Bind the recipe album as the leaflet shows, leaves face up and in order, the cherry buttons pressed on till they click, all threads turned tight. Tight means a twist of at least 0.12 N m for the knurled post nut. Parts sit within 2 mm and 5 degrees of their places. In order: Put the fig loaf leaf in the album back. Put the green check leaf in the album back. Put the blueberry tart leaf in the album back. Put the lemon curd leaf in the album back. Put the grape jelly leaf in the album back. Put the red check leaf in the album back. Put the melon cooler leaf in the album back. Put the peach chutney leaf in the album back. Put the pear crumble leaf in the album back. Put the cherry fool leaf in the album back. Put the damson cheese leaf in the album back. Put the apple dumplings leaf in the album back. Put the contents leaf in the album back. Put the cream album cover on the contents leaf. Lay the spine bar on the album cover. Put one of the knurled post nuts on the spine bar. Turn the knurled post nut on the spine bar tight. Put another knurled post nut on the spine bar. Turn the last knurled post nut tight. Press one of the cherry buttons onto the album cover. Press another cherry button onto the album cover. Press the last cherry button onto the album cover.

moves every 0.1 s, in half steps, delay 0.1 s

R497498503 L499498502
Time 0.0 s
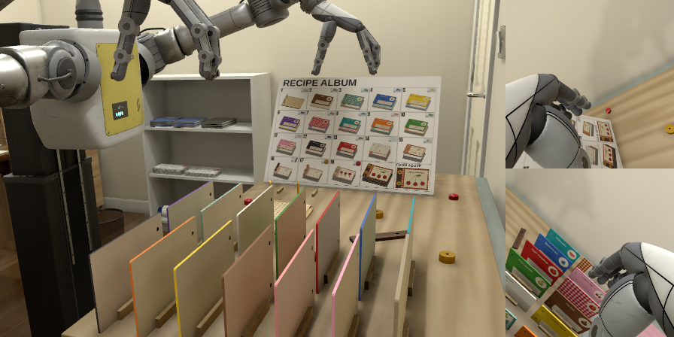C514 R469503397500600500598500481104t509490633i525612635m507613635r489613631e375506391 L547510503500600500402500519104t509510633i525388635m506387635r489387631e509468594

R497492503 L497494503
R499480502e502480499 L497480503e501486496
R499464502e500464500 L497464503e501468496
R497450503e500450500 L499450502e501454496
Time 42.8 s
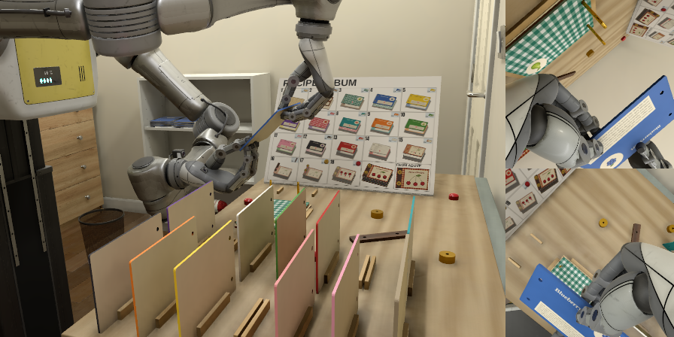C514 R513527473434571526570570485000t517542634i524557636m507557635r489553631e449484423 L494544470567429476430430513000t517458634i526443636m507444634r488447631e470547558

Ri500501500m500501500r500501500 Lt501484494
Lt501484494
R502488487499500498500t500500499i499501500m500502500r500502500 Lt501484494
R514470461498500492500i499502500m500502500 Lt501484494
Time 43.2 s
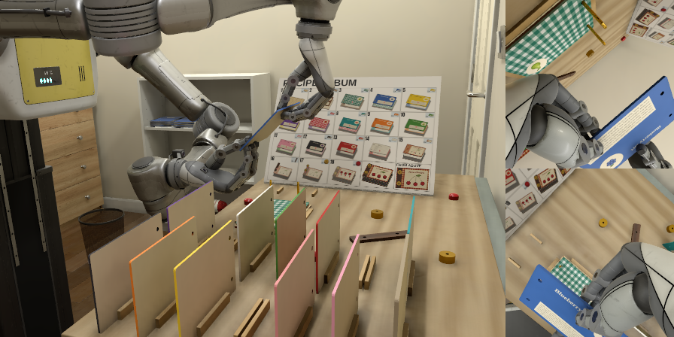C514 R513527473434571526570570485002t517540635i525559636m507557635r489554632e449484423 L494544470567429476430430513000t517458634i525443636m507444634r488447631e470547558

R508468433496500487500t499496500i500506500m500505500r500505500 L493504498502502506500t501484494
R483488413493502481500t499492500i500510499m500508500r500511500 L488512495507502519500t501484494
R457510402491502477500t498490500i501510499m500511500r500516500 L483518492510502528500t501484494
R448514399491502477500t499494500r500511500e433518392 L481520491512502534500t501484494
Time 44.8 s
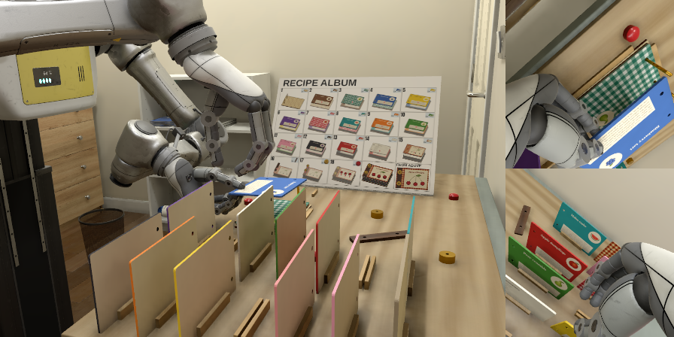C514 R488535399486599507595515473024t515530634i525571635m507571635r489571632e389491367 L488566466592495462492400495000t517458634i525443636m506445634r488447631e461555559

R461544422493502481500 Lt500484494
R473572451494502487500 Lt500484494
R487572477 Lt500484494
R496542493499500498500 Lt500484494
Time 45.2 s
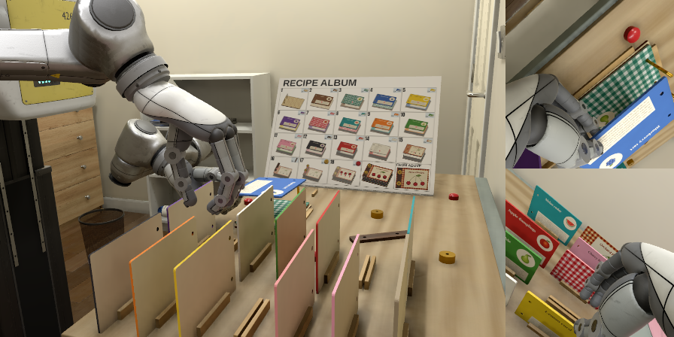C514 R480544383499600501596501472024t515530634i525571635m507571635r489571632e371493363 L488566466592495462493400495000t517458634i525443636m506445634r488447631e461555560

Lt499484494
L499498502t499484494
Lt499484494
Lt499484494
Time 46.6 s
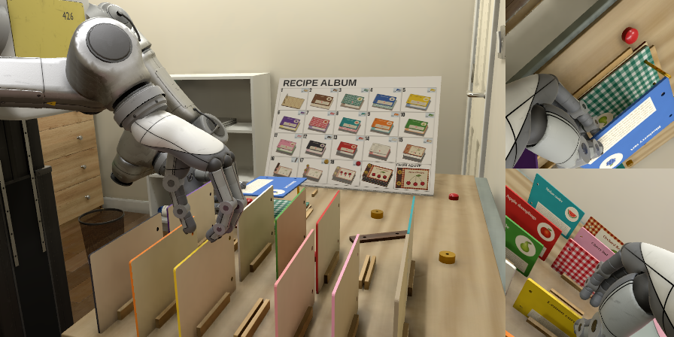C514 R480551382500600500596500472024t515530634i525571635m507571635r489571632e370497363 L489566467593496463493400495000t517458634i526443636m506445634r488447631e462555561

R499538502 L507498519t498484494
R499522502 L500500508t498484494m500502499
Lt498484494i497511496
R499498502 L499502502t498484494
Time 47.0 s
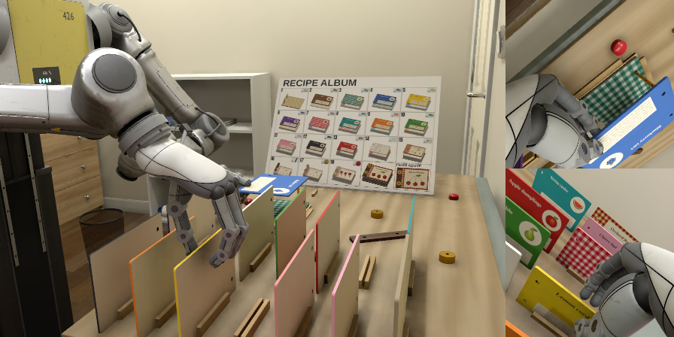C514 R481559382500600500596500472024t515530634i525571635m507571635r489571632e370502365 L491566471593499464496400494000t517458634i525443635m506444634r488447631e462555564

L499504502t498484494
L499506502t498484494
L499506502t498484494
L499504502t498484494
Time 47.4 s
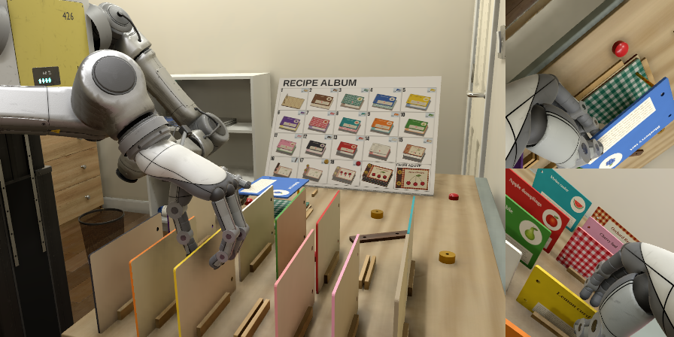C514 R481559382500600500596500472024t515530634i525571635m507571635r489571632e370502365 L491567471593499464496400494000t517458634i525443636m506444634r488447631e462555565

L499506502498500501500t498484494
L499510504485500506500t498484494
L502514506474500510500t497484494
L500510506479500508500t497484494
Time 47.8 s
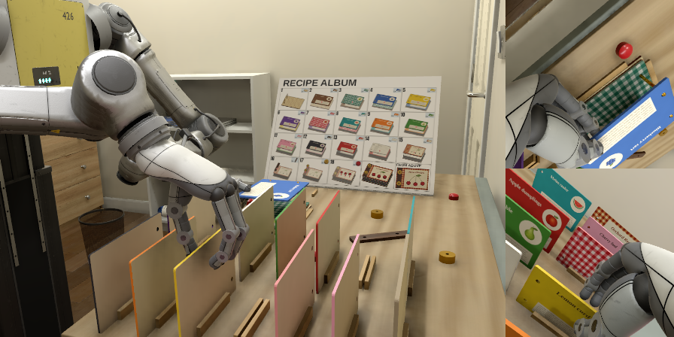C514 R481559382500600500596500472024t515530634i525571635m507571635r489571632e370502365 L491569471593499464497400495000t517458634i525443636m506444634r488447631e461556566

Lt497484494
L499498502498500501500t497484494
Lt497484494
Rt500503500i500499500m500499500r500498500 Lt498488496i498509497
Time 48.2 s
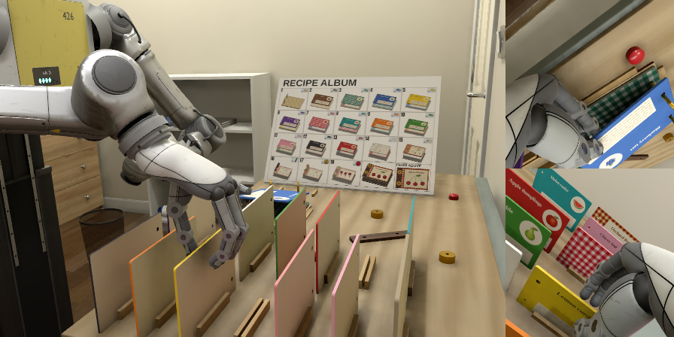C514 R481559382500600500596500472024t515530634i525571635m507571635r489571632e370502365 L491571472594499465501400506000t517458634i525443636m506444634r488447631e460557569

Rt501506500i500496500m500496500r500495500 Lt499496499i499503499m500501500r500501500
Ri500496500r500495500 L499498502502500501500t500501500i500499500m500499500r500499500
Rt501505500i500495500m500496500r500494500 L499500502506500515500
Rt501504500i500495500m500496500r500494500 L498502501512500528500i500499500m500499500r500498500
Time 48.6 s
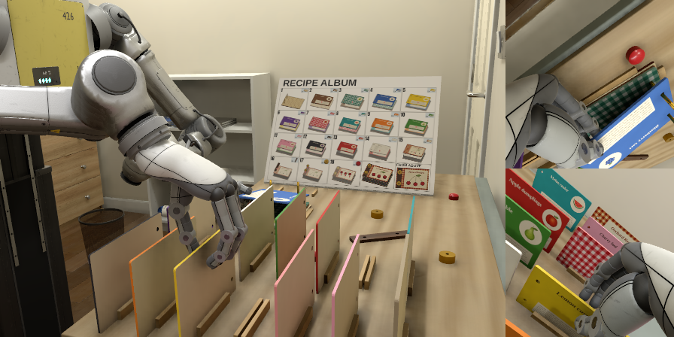C514 R481559382500600500596500471016t516535634i525568635m507567635r489567632e370502365 L491571472594500465502400506000t517460634i525442636m506444635r488447632e460557569

Rt501504500i500495500m500496500r500494500 L496502501514500535500t500500499i500499500m500499500
Rt501504500i500495500m500496500r500494500 L494502500515500537500t500503500i500497500m500497500r500497500
Rt501504500i500495500m500496500r500494500 L489502499513500538500t499505500i500496500m500496500r500495500
Rt501504500i500495500m500496500 L489502499512500536500t499503500r500497500
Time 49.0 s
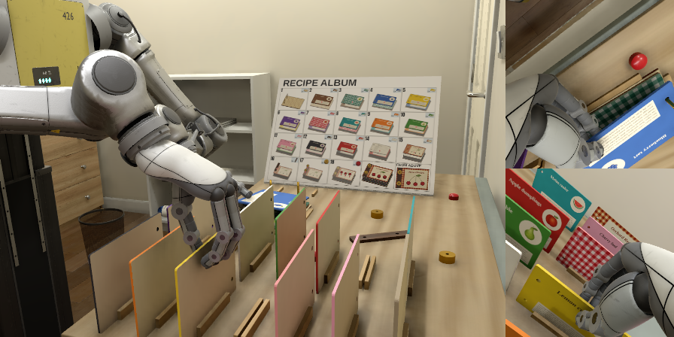C514 R481559382500600500596500471006t517540634i525562635m507563635r489560632e370502365 L490572472591523466524403497004t517461634i525440636m506442635r488444632e461556566

Rt501504500i500495500m500496500 L489502499509498523500t500500499
Rt500499500i500499500m500495500 L487500499t500498500
Rt500502499i500498499m500501500r500498499 L487498499
Rt501509497i499495498m500500499 L488498501500500500500
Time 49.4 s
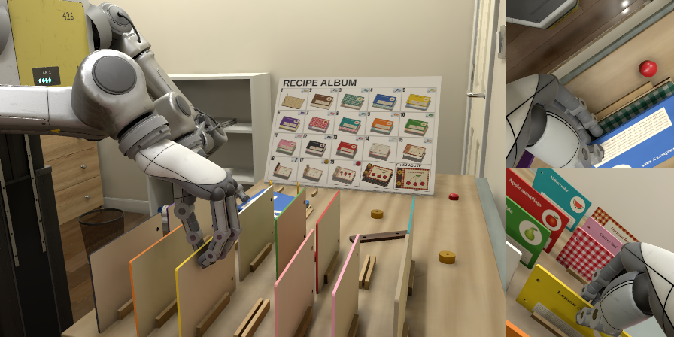C514 R481559382500600500596500472001t517542635i525559636m507558635r489556632e370502365 L488574471586540468540409491009t516463634i525437636m506439635r488441632e461556562

Rt502517494i498492497m500498498r500497499 L488498501
Rt502519493i498490496m499496498 L487498499
Rt502518494 L487498499i500499500m500499500r500499500
Rt502517494i498489496r500496498 L487498499i500498499m500498500r500495500
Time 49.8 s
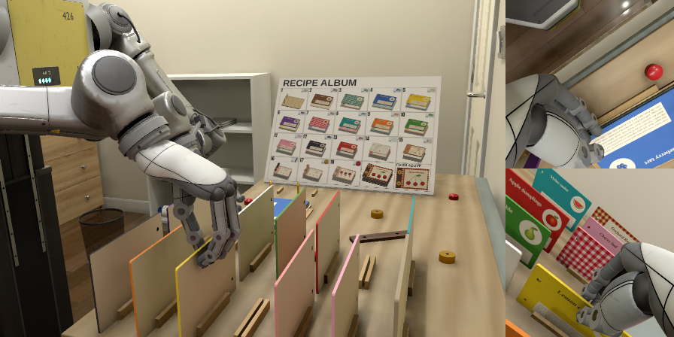C514 R481559382500600500596500472000t517543634i525558636m507558634r488556632e370502365 L485574471586540468540409491008t516462634i525437636m506439635r488441632e460556561

Rt502517494m500497499 Lt500501500i500499499
Rt501517494 L496498501r500496500
Rt501517494 L499498502m501499500
Rt501517494
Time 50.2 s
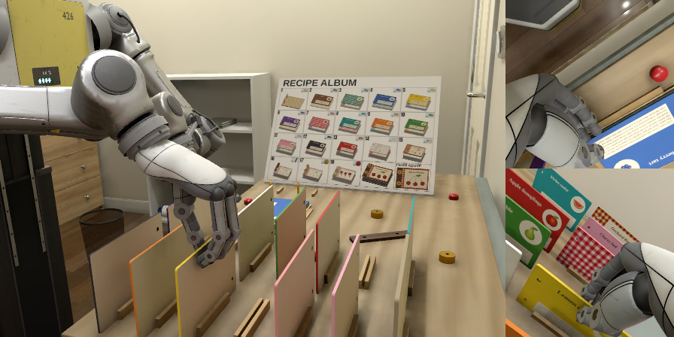C514 R481559382500600500596500472000t517543635i525558636m506557634r488555631e370502365 L484574470586540468540409491011t516463634i525436635m506437635r488436632e460556560

R499490502t501517494 L497494503499500498500t500502500i500498500m500497500r500498500
R499450502t501517494 L493476504498500486500t499506500i500494500m500494500r500494500
R499406502t501517494 L489456505494500471500t499508500i500492500m500492500r500492500
R499380502t501517494 L486446508491500463500t499506500
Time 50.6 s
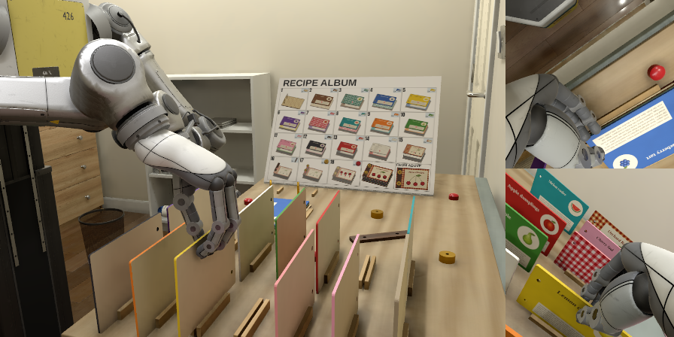C514 R481553382500600500596499471000t517543635i525558636m506557634r488555631e370500364 L483571470588535468534406492018t516467634i525432635m506432635r488432632e460556560

R499378504t501517493e508432491 L486446508491500463500
R503380512501500502500t501517493 L492452507493498462500
R509390523502500506500t501517493r500497499 L497458505493498462500
R524420553506500513500t501517494 L505468503493498462500
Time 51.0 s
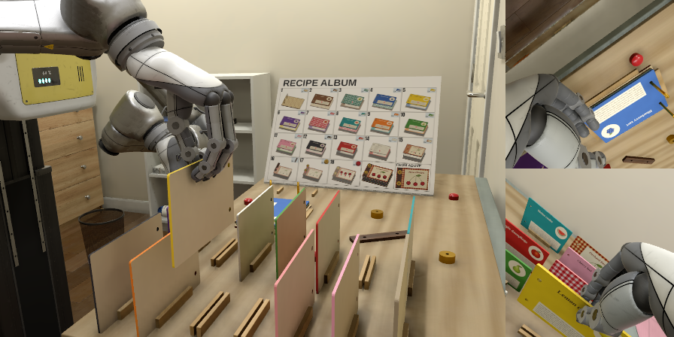C514 R481529383500600500596500471000t517543634i525558636m506557634r488555631e371487362 L481559471594509467508400497027t515471634i525428635m507428635r488427632e462554559

R539452584508498521500t501517494 L513476502491500463500
R550478606510498526500t501517494 L519482501491500461500
R551492612510498526500t501517494r501497499 L521484500491500461500
R549500611510500526500t501517494e616498548 L519484501493500462500
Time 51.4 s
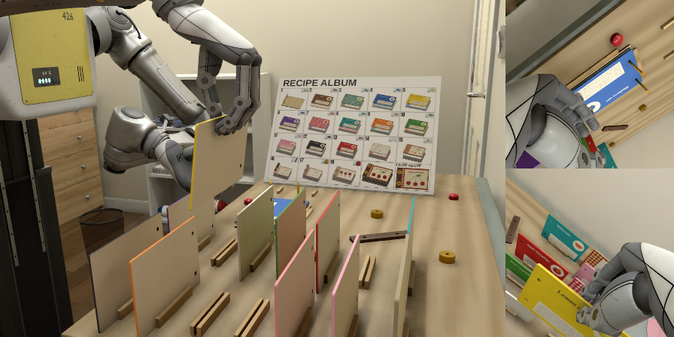C514 R489521400485599506595516472000t517543634i525558636m506557634r488555631e388483366 L484553471593482468482402503027t515471634i525428635m507428635r488427632e466551560

R546500609512500526500t501517494 L518484499493500462500
R546498609511498524500t501517493 L519484501493500462500e506498505
R548502609509498524500t501517493 L521484500493500462500e496510507
R548500609509498524500t500517493 L521484500492500465500
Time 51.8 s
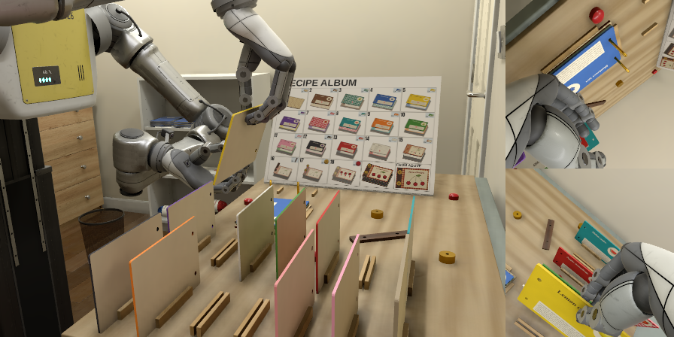C514 R498521422468594513591535475000t517543634i525558636m506557634r489555632e411483377 L488549471585456470456410507027t515471634i525428635m507428635r488427632e468549560

R549500611509498524500t500517494 L521482500491500463500
R546502609511498524500t500517494 L521484500493500462500
R548500609511500524500t500517494 L521484500494500464500
R548502609511500524500t500517494 L513490501496500478500
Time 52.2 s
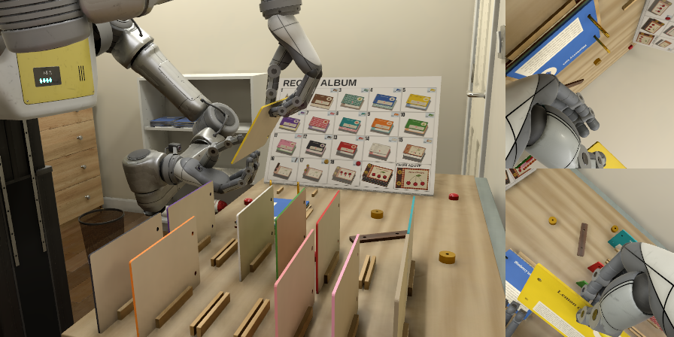C514 R507521444451585520583553480000t517543634i525558636m506557634r489555632e432482394 L493545470570434473434425512027t515471634i525428635m507428635r488427632e469548560

R546504608509500524500t500517494
R536508604509498523500t500517494
R523512595507498519500t500517493
R498524565505500511500t500517493e520508555
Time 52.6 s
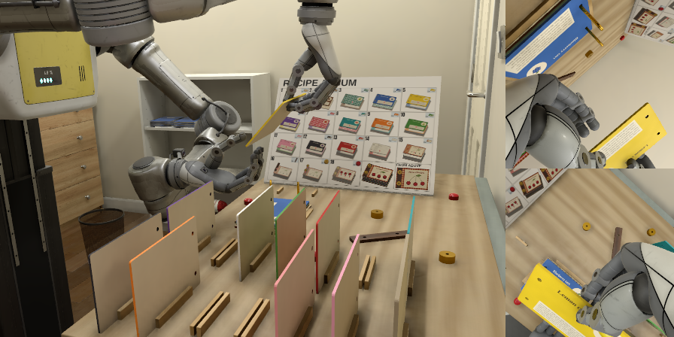C514 R516522466436573525572568485000t517543635i525558636m506557634r489555632e447480418 L494544471566429474430430513027t515471634i525428635m507428635r488427632e470546559

R476530534t500517493
R476522509t500517494
Rt500517494
Rt500517494
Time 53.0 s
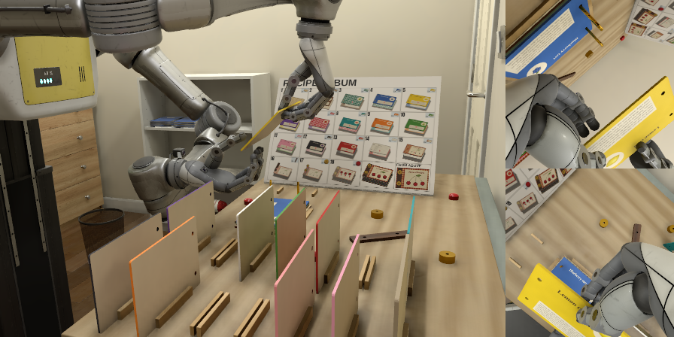C514 R513527473434571526570570485000t517543634i525558636m506557634r489555632e449483423 L494544470566430474430430513027t515471634i525428635m507428635r488427632e471547559

Rt500517494 L499498502
Rt500517494 Lt500498500i500501500m500501500r501503500
Rt500517494 L501498502t501495500i500504500m500504500r501506500
Rt500517494 L502498501500498500500i500504500r500506500
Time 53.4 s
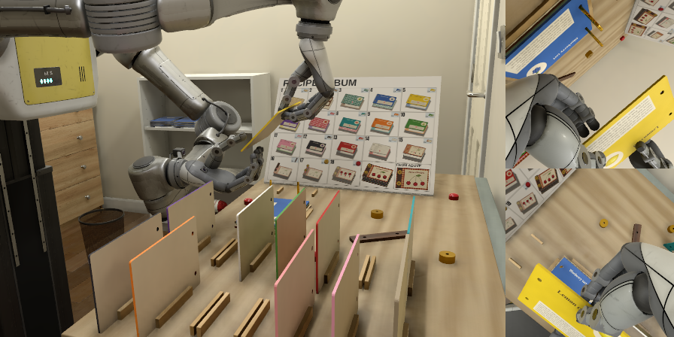C514 R514527473434571526570570485000t517543634i525558636m506557634r489555632e449483423 L494544471566430474430430513027t515471634i525428635m507428635r488428632e471547559

Rt500517493 Lt501496500i500505500m500504500r500506500
Rt500517493 L500498500502498499500t501497500i500505500m500504500r500506500e490508501
Rt500517493 Lt500497500i500505500m500504500r500506500e485514506
Rt500517494 Lt500497500i500505500m500504500r500506499
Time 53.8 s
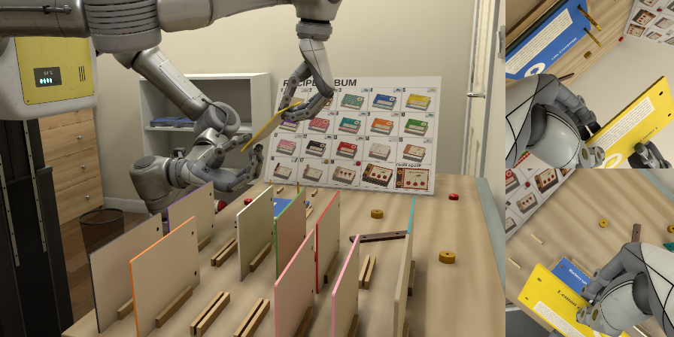C514 R513527473434571526570570485000t517543634i525558636m506557634r489555632e449483423 L494544471566430474430430512016t516465634i525434635m507433635r489436632e470547560

Rt500516494 Lt501497500i500505500m500504500r500506499
Rt500516494 Lt501497500i500505500m500504500r500505500
Rt500517494 Lt501496500i500505500m500504500
Rt500517494 Li500505500m500505500
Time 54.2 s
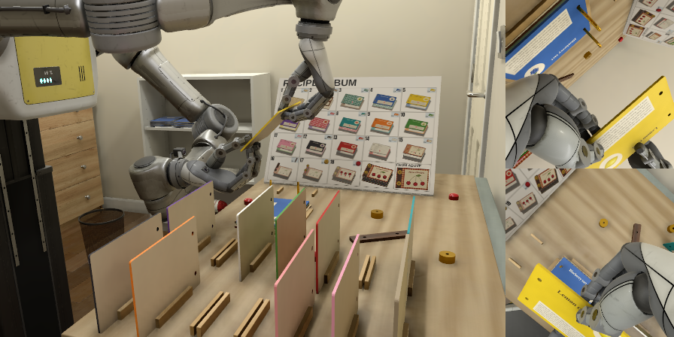C514 R513527473434571526570570485000t517543634i525558636m506557634r489555632e449483423 L494544471566430474430430511005t517461634i525441636m507439635r489444631e469548560

Rt500517494 Lt501496500i500503500m500505500
Rt500517494 Lt500499500m500502500
Rt500517494r500496498 Lt501493498i499505498m500500499r500503500
Rt500517494 Lt501487495i498509496m500501498
Rt500517494 Lt502483493i498511495m500502498
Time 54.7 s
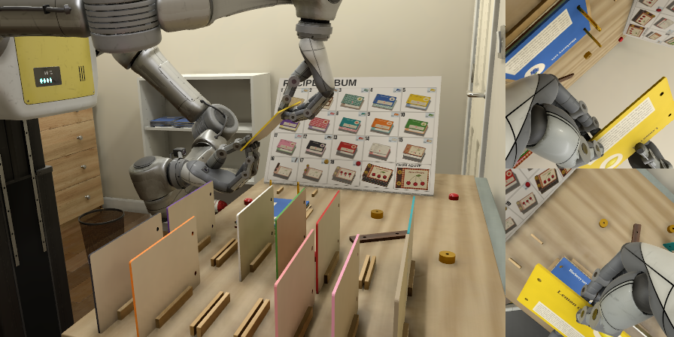C514 R513527473434571526570570485000t517543635i525558636m506557634r489555632e449483423 L494544471566430474430430511001t517460635i525442636m507443635r489445632e469548560

Rt500517494r500497499 Lt501484494r500503498
Rt500517494 L496498499t501484495i497512496m499502500r500504498
Rt499517494 Lt501485495
Rt499517493r500496498 Lt501485494m500502499r500503499
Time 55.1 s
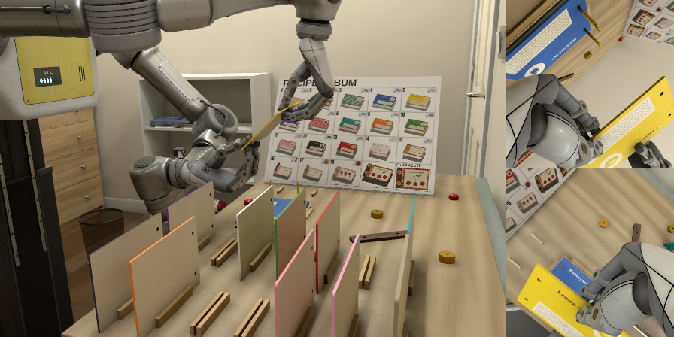C514 R513527473434571526570570485000t517543635i525558636m506557634r489555632e449483423 L494544471566430474430430511000t517458634i525443636m506444634r489447631e469548560

Rt499517493 Lt501484494
Rt499517493 Lt501484494
Rt499517494r500497499 Lt501484494
Rt500509497i499494498m500499499r500499499 Lt501484494
Rt500500501i500500501m500501500r501500500 Lt501484494
Rt500499500i500501500r500501500 Lt501484494
Ri500501499m500501500 Lt501484494
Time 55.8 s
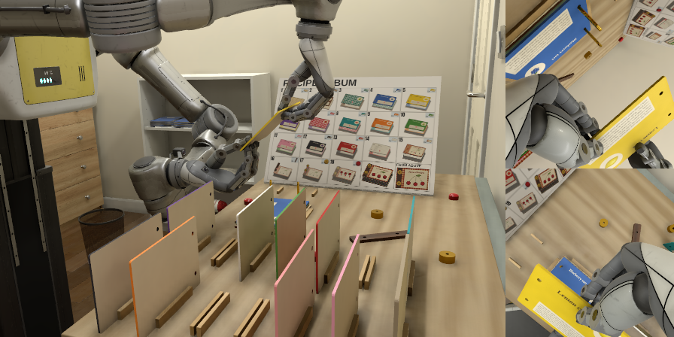C514 R513527473434571526570570485000t517542635i526558637m506557634r489555631e449483423 L494544471566430474430430511000t517458634i524443636m507444634r489447632e469549560

R499490490499500496500t500500499i500501499m500501500r500501500 Lt501484494
R499474469495500489500t500500499i500505500m500502500r500502500 Lt501484494
R482474451492500479500t499496499i500506499m500505500r500505500 L495502497502502508500t501484494
R446494443489500470500t499492500i499508499m500509501r500511500 L488510493506502519500t500484494
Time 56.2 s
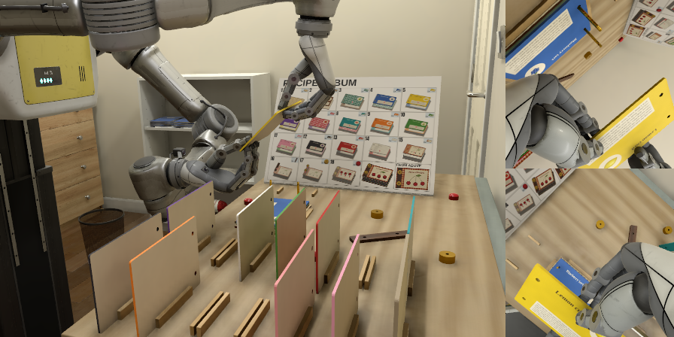C514 R514526472435572526571569485003t517540635i526560636m506558634r489556632e448482420 L494544471566430474430430511000t517458634i524443636m507444634r489448631e469549560

R418516438486502467500t498490500i500509499m500511501r500509499 L481518491509502531500t500484494
R407522437486502467500i500506500r500509500 L480520489510502535500t500484494
R406524440486502467500t499497500i500503500m500503500r500506500 L483520492511500537500t500485495i498512495
R409526443486500467500 L486520494510500535500t500485495
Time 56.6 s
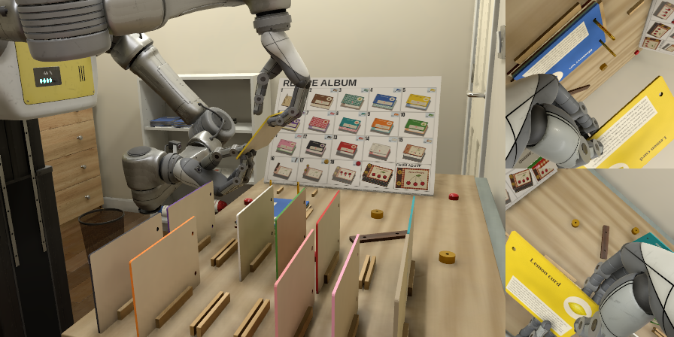C514 R504527460453586519584551479021t516532634i525570635m506569635r489566631e434486397 L492548469576442470442419509000t517458634i524443636m507444634r489447631e466551561

R409526443486500467500 L486520494511502537500t500485494
R409524443486500467500i499495499 L487520491511502537500t500485494
R409530443486502467500 L487522491511500537500t500485494
R411536443487502468500i500499500 L488528493510500535500t500484494
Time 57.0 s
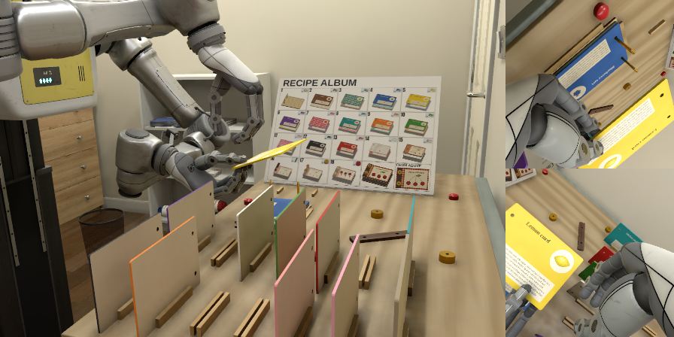C514 R484533445480598509594522474025t515530634i525572635m506571635r489571631e413491379 L490554467588468465467406502000t517458634i525443636m507444633r489448631e463554560

R425554455488500474500e400540458 L491536496510502535500t500484494m500501500
R450578471491500484500e425552478 L496546501509502533500t500484494
R476576488496500493500e457552496 L501540504505500526500t500484494
R493544496e482530501 L501522504t500484494
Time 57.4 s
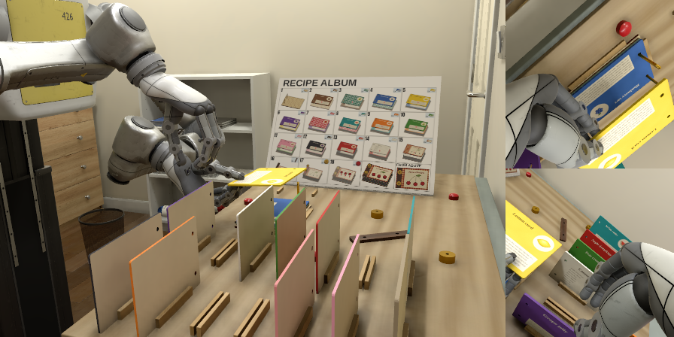C514 R470544435499600501596501472024t515530634i525571635m506570635r489571631e393500370 L488562465593493463490401495000t517458634i525443636m507444634r489448631e459557559

Re496508501 L501504502501500504500t500484494
Lt499484494
Lt499484494i498511495
R499510504 L502498514t499484494
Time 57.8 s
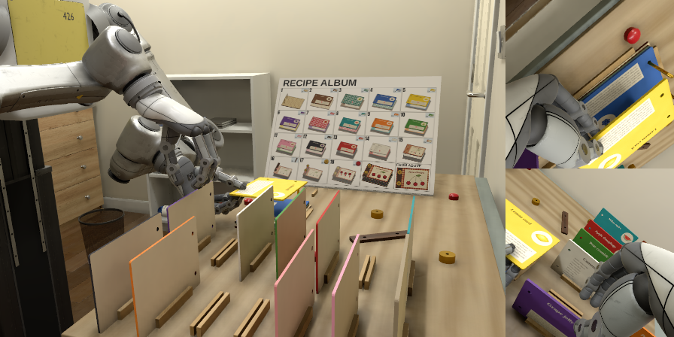C514 R469549434500600501596500472024t515530634i525571635m506570635r489571631e390504370 L489566465593499463496400494000t517458634i525443636m507444634r489448631e458557559

R500530506498502501500 L509500533498496499500t499484494
R500542506 L514502540497494497500t499484495
R500542506 L510502528t499484495
R499530502 L504500513t499484494
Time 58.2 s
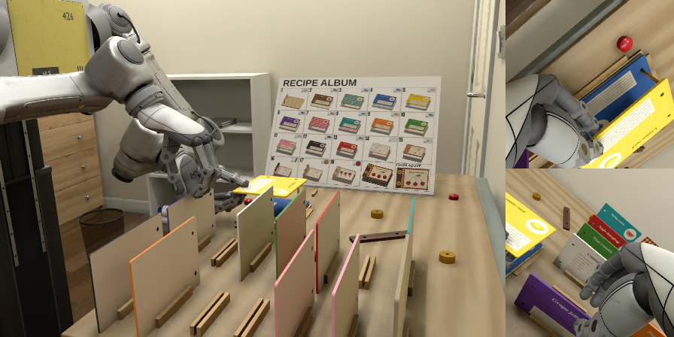C514 R469555435500600500596500471024t515530634i525571635m506570635r489571631e391507371 L490566470594498465496400495000t517459634i525443636m507444634r489447631e459557563

Lt499484494i498511496
R498502501499500498500 L498500501t499484494
R499498502 L499502502t499485494
L499504502t499485494
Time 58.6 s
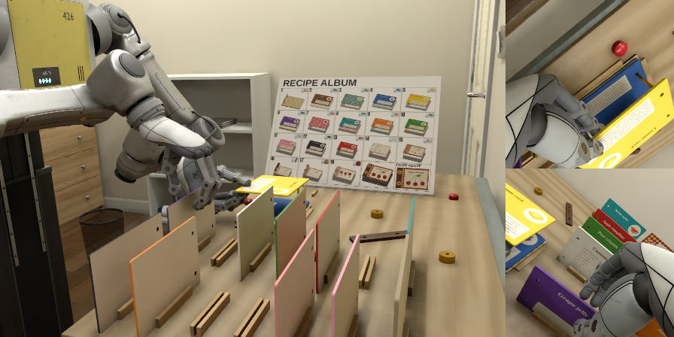C514 R469559435500600500596500471024t515530634i525571635m506570635r489571631e390510372 L491566471594497466495400495000t517458634i525443636m507444634r489447632e459557564

L499506502t499484494
L499506502t499484494
L499506502t499484494
L499508504492500502500t499484494
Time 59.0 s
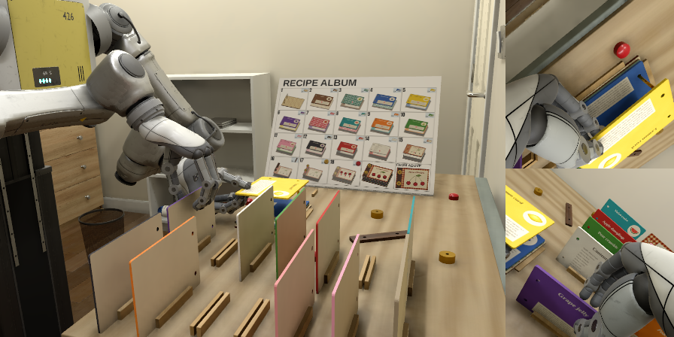C514 R469559435500600500596500471024t515530634i525571635m506570635r489571631e390510372 L491568472594497466495400495000t517458634i525443636m507444634r489447632e458558565

L499512504477500509500t499484494
L500512506474500510500t499484494
L500506506485500506500t499484494i498510496
L499500504t499484494i498508497
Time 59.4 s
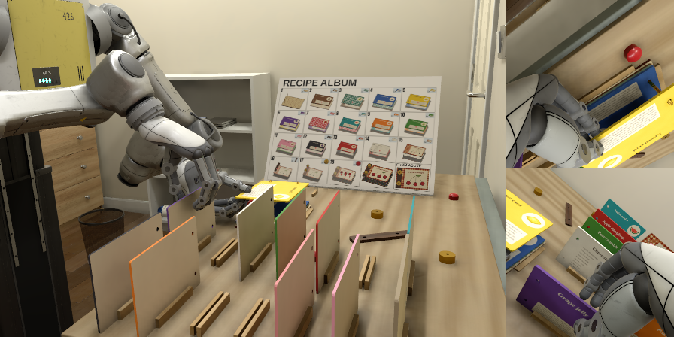C514 R469559435500600500596500471024t515530634i525571635m506570635r489571631e390510372 L491570472594498466499400506000t517459634i525445635m507444634r488445632e457559568

Lt499483494i498507497r500506497
Lt499483494
Rt501504500i500497500m500497500r500497500 Lt499491498i499503499r500503499
Rt501505500i500495500m500495500r500495500 Lt500499500i501500500m500500501r501500500
Rt501505500i500495500r500495500 L499500502502500508500t500500499i501499500m500499500r500499500
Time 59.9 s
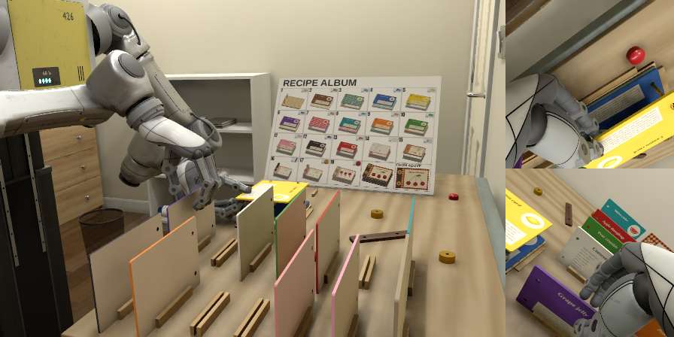C514 R469559435500600500596500471023t515531634i525570635m506570635r489571631e390510372 L491570472594498466500400507000t517460634i524445635m507444634r488445632e457559569

Rt501504500i500495500m500495500r500495500 L499502502509500523500t500500499r500499500
Rt501504500i500495500m500495500r500495500 L496504501512500534500t500500499i500499500m500498500r500499500
Rt501504500i500495500m500495500r500495500 L496504499515500537500t500501500i500498500m500498500r500499500
Rt501504500i500494500m500495500r500495500 L494504500515500537500t499503500i500496500m500496500r500496500
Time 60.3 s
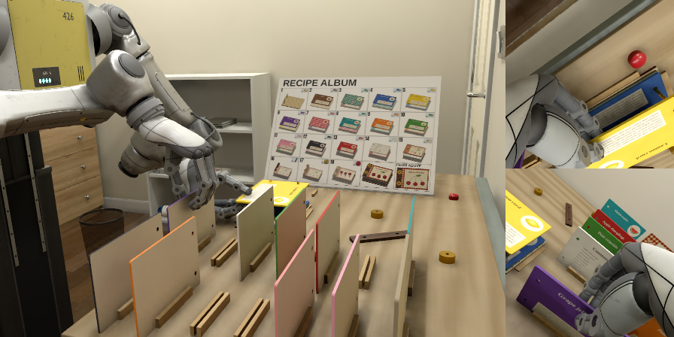C514 R469559435500600500596500471010t516537634i525563636m506563635r489564631e390510372 L490572472593512466513401502003t516462634i525444635m507443634r488443633e457559567

Rt501504500i500494500m500495500r500495500 L491504498515498537500t500503500r500496499
Rt501504500i500494500m500495500r500495500 L487502499511498530500
Rt500501500i500498500m501500500r500495500 L487500499505500517500t500500499m500499500r500500499
Rt501507498i499496498m500500499r500495500 L487498499502500508500t500498500r500501500
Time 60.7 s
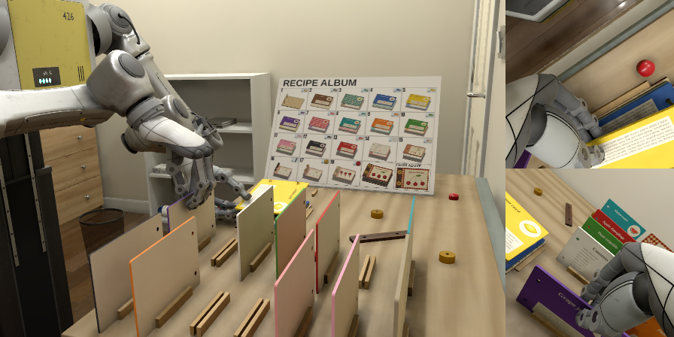C514 R469559435500600500596500471001t517541635i525558636m506558635r489558631e390510372 L489574472588536469535407493009t516465634i525441635m507439634r488439632e458558562

Rt501514495i498493496m500498498 L490498501
Rt502517493i498491495m500496498r500497499 L490498501
Rt501516493r500496498 L488498501i500498500m500499500r500499500
Rt501516494i498489496m500496498 L485498500i500496500m500498501r500496500
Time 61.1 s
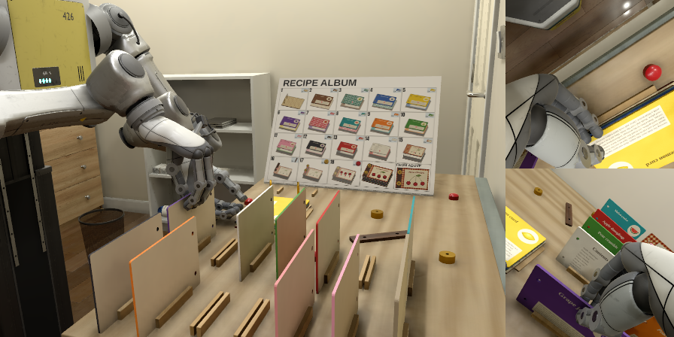C514 R469559435500600500596500471000t517542634i525557635m507557635r489555632e390510372 L486574471586541469540409492008t516464634i525440635m507439634r488439632e457558560

Rt501516495 L485498500
Rt501516495 L490498501r500497499
Rt501517494i497490496m499497499 Lm500499500
Rt502517493
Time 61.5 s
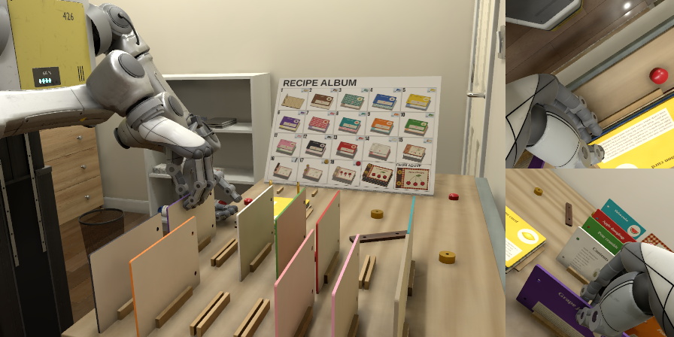C514 R469559435500600500596500471000t517542634i526557635m507556634r489554632e390510372 L484574471586541469540409492011t516463634i525436635m507437635r488435632e456559559

Rt502517494
Rt501517494 Lr500501500
Rt501516494
Rt501517493
Rt501517493
Rt501517494 L499498504
Rt501516494
Rt501516494
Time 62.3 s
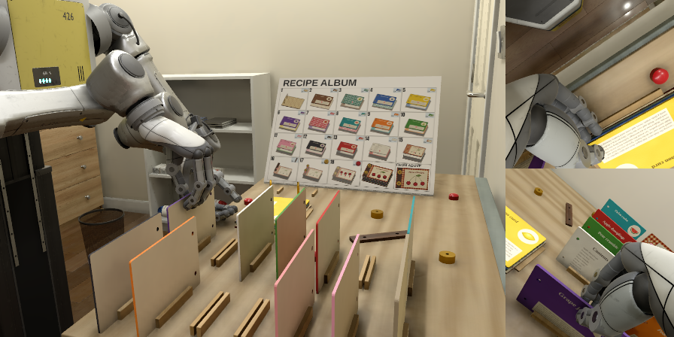C514 R469559435500600500596500471000t517542634i525557636m506556635r489554632e390510372 L484574471586541469540409492011t516463634i525436635m507436635r488436631e456559559

Rt501517494
Rt501517494 L499496502499500496500t500502500i499498500m500498500r500497500
Rt501517494 L493478504497500484500t499505500i499494500m500494500r500494500
R499490502t501517494 L489458505494500473500t499507500i500492500m500492500r500492500e502498499
R499452504t501517494e516468497 L485446506492500465500
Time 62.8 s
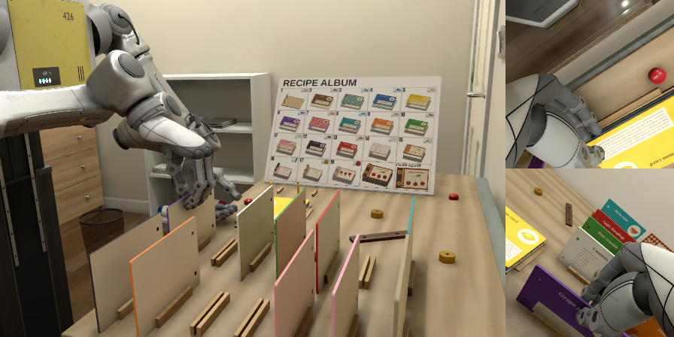C514 R469559435500600500596500471000t517542634i525557635m506556635r489554632e390510372 L484573471587539469538408492013t516464634i525435635m507435635r488434631e456559560

R500410506t501517494e523444491 L487444506493498462500
R503384510t500517494e531428493 L492450507493498460500
R506384513501502502500t500516494i498490496e537426498 L497458505493500460500
R522390525503500510500t500516494e557422509 L505468503493500460500
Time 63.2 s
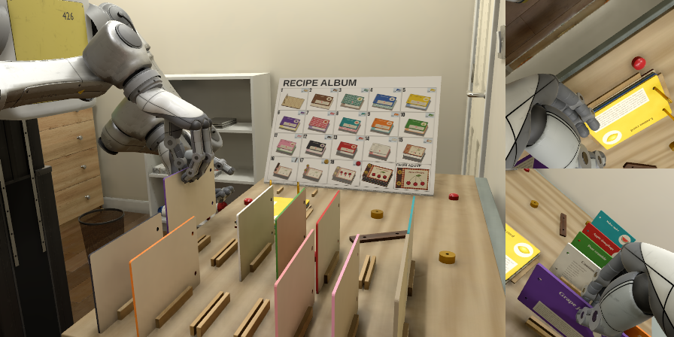C514 R469544435501600500596499471000t517542634i525557636m506556635r489554632e393501370 L482561472594512468512401497027t515471634i525428635m507428635r488427631e458558559

R542402536505500517500t500516494 L513476501493500462500
R566430548510498526500t500516494 L517482501491500463500
R583458555514498533500t500516494 L521484500491500463500
R590480559516498535500t500516494 L521484500493500462500
